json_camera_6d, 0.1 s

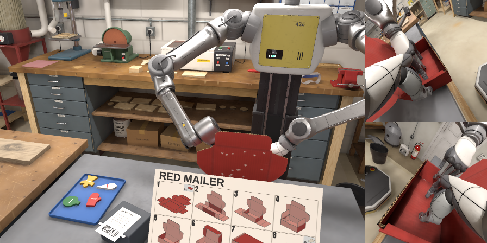R 198 215 1190, -1 90 44, 97 11 -22, 29, tips 14 20 134, 17 83 134, 7 47 79, -11 43 71. L 315 198 1159, 3 90 43, 99 4 -16, 8, tips 15 -31 133, 18 -64 132, 7 -47 70, -11 -44 63. Base. Camera 1568, -1 -90 -43
{"right": {"position": [0.198, 0.215, 1.190], "rotation": [0.244, -0.421, 0.874, 0.970, 0.113, -0.216], "gripper": 0.029, "thumb": [0.014, 0.020, 0.134], "index": [0.017, 0.083, 0.134], "middle": [0.007, 0.047, 0.079], "ring": [-0.011, 0.043, 0.071]}, "left": {"position": [0.315, 0.198, 1.159], "rotation": [0.164, -0.428, 0.889, 0.986, 0.040, -0.163], "gripper": 0.008, "thumb": [0.015, -0.031, 0.133], "index": [0.018, -0.064, 0.132], "middle": [0.007, -0.047, 0.070], "ring": [-0.011, -0.044, 0.063]}, "base": [0.000, 0.000, 0.000]}

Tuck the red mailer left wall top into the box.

{"right": {"position": [0.194, 0.224, 1.196], "rotation": [0.244, -0.423, 0.873, 0.970, 0.127, -0.209], "gripper": 0.033, "thumb": [0.013, 0.017, 0.134], "index": [0.017, 0.085, 0.135], "middle": [0.007, 0.047, 0.079], "ring": [-0.011, 0.043, 0.071]}, "left": {"position": [0.312, 0.201, 1.161], "rotation": [0.165, -0.431, 0.887, 0.986, 0.045, -0.161], "gripper": 0.010, "thumb": [0.014, -0.032, 0.133], "index": [0.017, -0.072, 0.134], "middle": [0.007, -0.048, 0.068], "ring": [-0.011, -0.045, 0.061]}, "base": [0.000, 0.000, 0.000]}
